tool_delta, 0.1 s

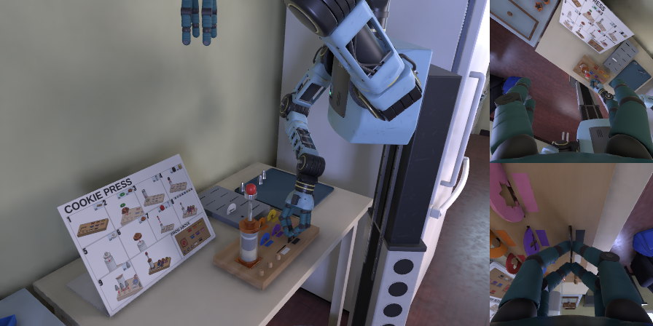R 163 681 988, -24 91 -32, 80 0 -60, 0, tips 19 -6 131, 19 6 131, -19 5 130, -19 -5 130. L -85 76 785, 0 100 0, 2 0 100, 112, tips 19 66 131, 19 -66 131, -19 -66 131, -19 66 131. Base. Camera 745, 1 41 91, 100 -2 0

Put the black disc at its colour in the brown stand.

R500500500500500500501t500498500i500502500m500502500r500498500 L500500500500500500500 B500500500
